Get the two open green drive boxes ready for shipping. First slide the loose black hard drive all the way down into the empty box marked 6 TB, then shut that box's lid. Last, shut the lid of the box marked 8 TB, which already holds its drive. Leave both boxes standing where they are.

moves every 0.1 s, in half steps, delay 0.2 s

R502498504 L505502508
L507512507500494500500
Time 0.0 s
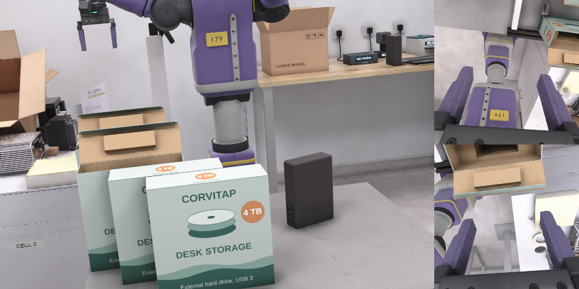C514 R420518608500600500401500487068e407471663 L509486589500600500401500487068e531465634

L513528506500486500500
L521542504500478500500
L526552504499470502500
L527556505499466502500
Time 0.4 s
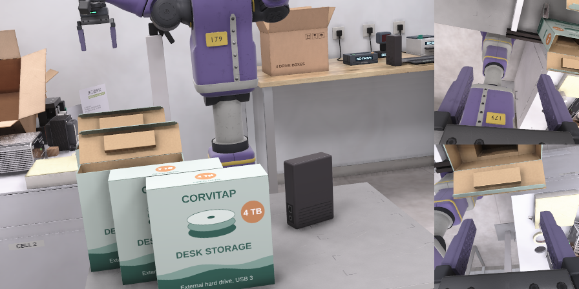C514 R420518608500600500401500487068e408471663 L511492588501600500403501477068e540465633

L528558503500466500500
L528558501500464500500
L526560500500464500500
L526560500500466500500
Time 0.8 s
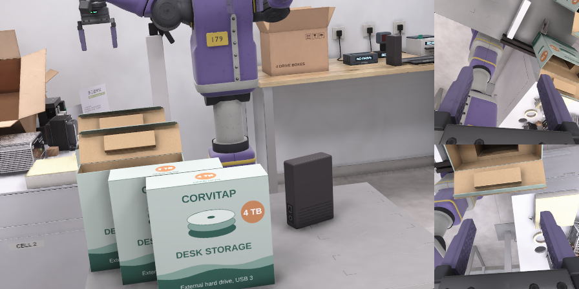C514 R420517608500600500401500487068e407471663 L517507588500600500415500448068e551469632

L527560498500466500500
L529560499499464502500
L529560502499464502500e521518497
L529560502500466500500
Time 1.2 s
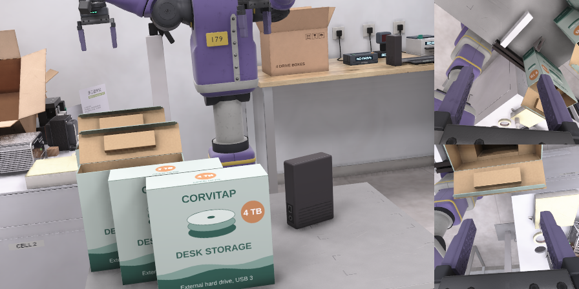C514 R420518608500600500401500487068e407471663 L522519587500600500429500429068e558474631

L527560502500466500500
L527560502500464500500
L531558500500464500500
L531558500500466500500
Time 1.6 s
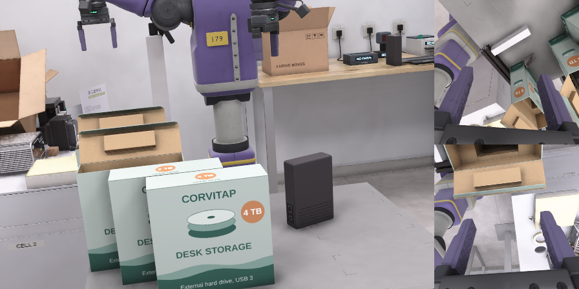C514 R420517608500600500401500487068e407471663 L528533587500600500451500413068e563478631

L527558498499466502500
L527558498497464501500
L527558498500464500500
L526558500500466500500
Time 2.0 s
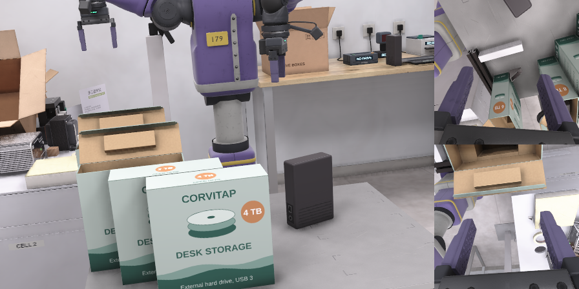C514 R420517608500600500401500487068e407471663 L534547585500600500477500403068e566484630

L526558500498466499500
L526558500498466499500
L524560499499464502500e496530495
L524560499499464502500
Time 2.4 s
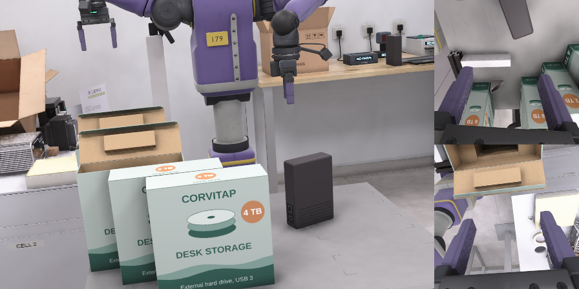C514 R420517608500600500401500487068e407471663 L539561584500600500504500400068e567491629

L526558500498466499500
L526556500498466499500e498550496
L525554501500468500500
L522546502500474500500
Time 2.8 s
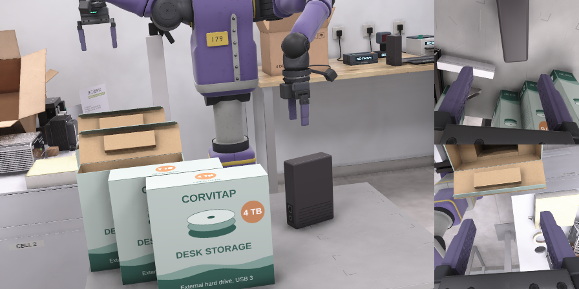C514 R420517608500600500401500487068e407471663 L545574583500600500531500405068e567500628

L515532502497480501500
L508516503497488501500
L505504503
L502500504500500500500
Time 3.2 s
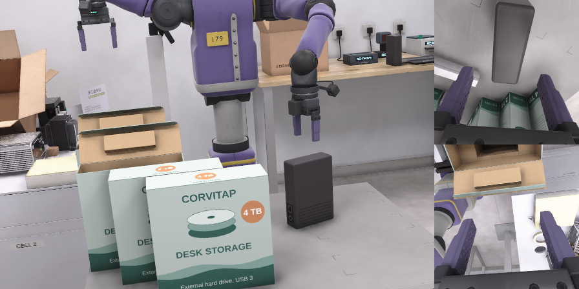C514 R420517608500600500401500487068e407471663 L548582583500600500546500411068e567505628

hold
hold
L502512501
L501536498
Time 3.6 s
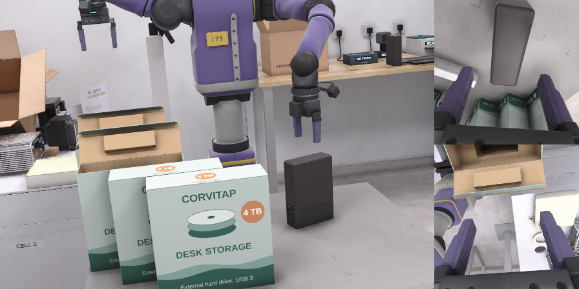C514 R420518608500600500401500487068e407471663 L548582583500600500546500411068e566506628

L500552500
L500556504
L500550504
L502536504
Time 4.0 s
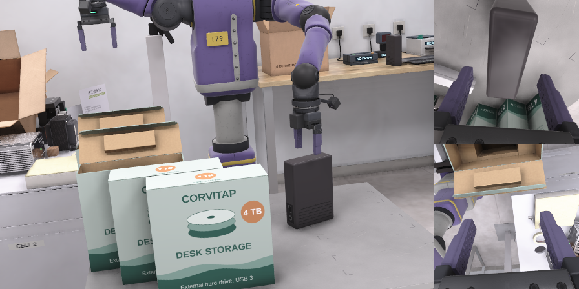C514 R420518608500600500401500487068e407471663 L548594582500600500546500411068e561514628

L502520504
hold
hold
L501498506501502498460
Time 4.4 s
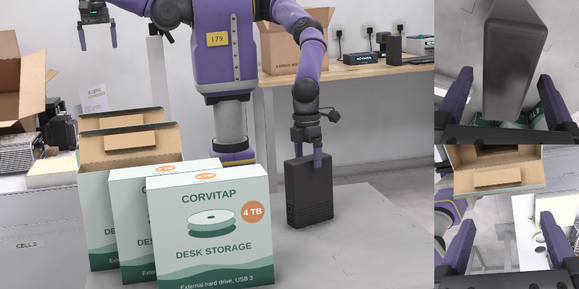C514 R420517608500600500401500487068e407471663 L548599582500600500546500411068e558520628

L501498506501502498460
L501498506500500500460
L501498506499500502460
L502498504499500502490
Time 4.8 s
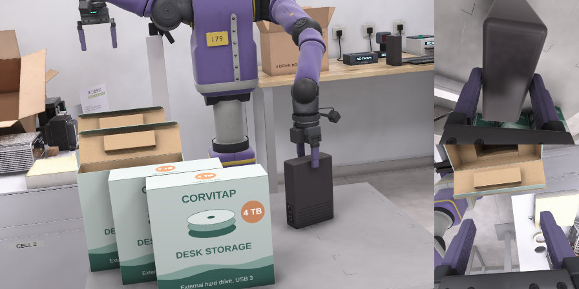C514 R420518608500600500401500487068e407471663 L548599582500600501545500411046e557520628

L501488506500500500490
L503472507500500500490
L503460507
L503462507
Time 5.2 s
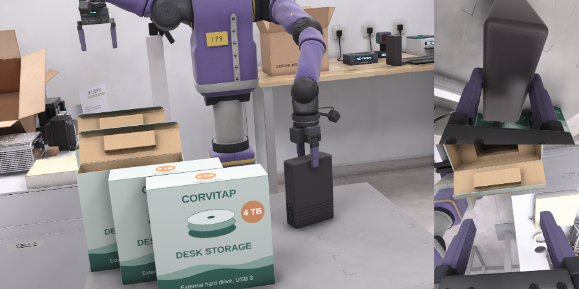C514 R420518607500600500401500487068e407471663 L548597582500600501545501411046e559518628

L501466506
hold
hold
hold
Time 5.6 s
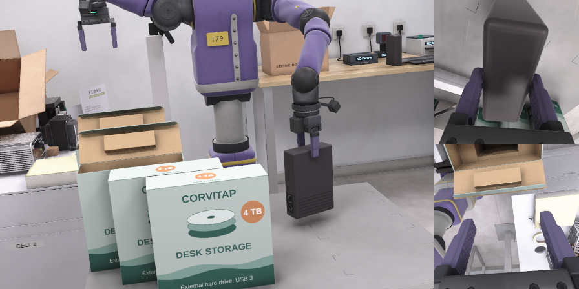C514 R420517608500600500401500487068e407471663 L548592583500600501545500411046e562513628

hold
hold
hold
L502490508
hold
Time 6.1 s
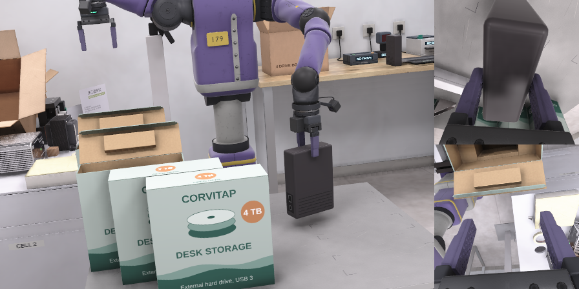C514 R420517608500600500401500487068e407471663 L548592583500600501545501411046e562513628

L503492507
hold
hold
L482492522497506501500
L462492542499514502500
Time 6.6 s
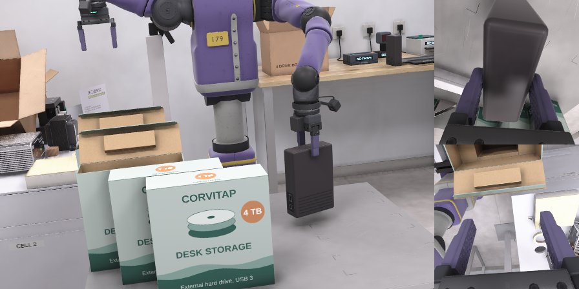C514 R420517608500600500401500487068e407471663 L548592583500600501545501411046e563513628

L447494559502520501500e509492501
L436496569502524501500
L431494570502526501500e497504498
L436496566502526501500e489508495
